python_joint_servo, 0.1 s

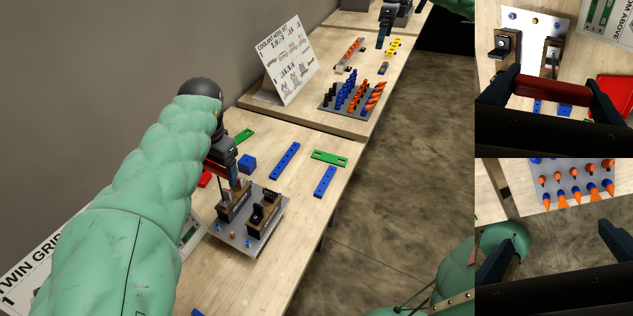R joints 28 99 0 107 -74 114 -162, 512 -671 318, 0 0 -100, 0 -100 0, 110. L joints 134 33 -120 106 -56 79 148, 702 91 258, 0 0 -100, 100 -5 0, 83. Torso joints 481. Base. Camera 376 408 738, 45 -56 -70, -83 -54 -11
right.servo_j([0.491, 1.719, -0.006, 1.870, -1.283, 1.987, -2.819])
right.gripper.move(0.110)
left.servo_j([2.338, 0.574, -2.087, 1.857, -0.983, 1.373, 2.579])
left.gripper.move(0.083)
torso.move(0.481)
base.move(0.000, 0.000, 0.000)

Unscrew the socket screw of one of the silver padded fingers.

right.servo_j([0.492, 1.720, -0.005, 1.871, -1.282, 1.987, -2.818])
left.servo_j([2.331, 0.581, -2.056, 1.844, -0.977, 1.402, 2.476])
left.gripper.move(0.060)
